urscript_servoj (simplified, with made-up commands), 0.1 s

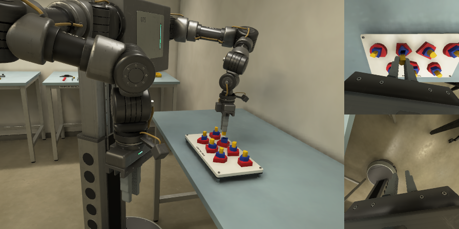R joints 83 78 -102 122 -75 -11 135, 345 -478 1006, 0 0 -100, -4 -100 0, 20. L joints 86 21 -113 114 -69 -13 28, 420 153 967, -1 1 -100, 44 -90 -1, 14. Torso joints 889. Base. Camera 614 -898 1357, -37 88 -31, 91 40 4
right: servoj([1.4555, 1.3648, -1.7784, 2.1264, -1.3094, -0.1883, 2.3507])
right: rq_move(208)
left: servoj([1.5054, 0.3633, -1.9703, 1.9912, -1.2113, -0.2193, 0.4806])
left: rq_move(222)
set_torso([0.889])
set_base([0.000, 0.000, 0.0000])

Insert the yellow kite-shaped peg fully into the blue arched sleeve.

left: servoj([1.5001, 0.3605, -1.9709, 1.9866, -1.2084, -0.2237, 0.4791])
left: rq_move(230)
set_base([0.000, 0.000, 0.0002])
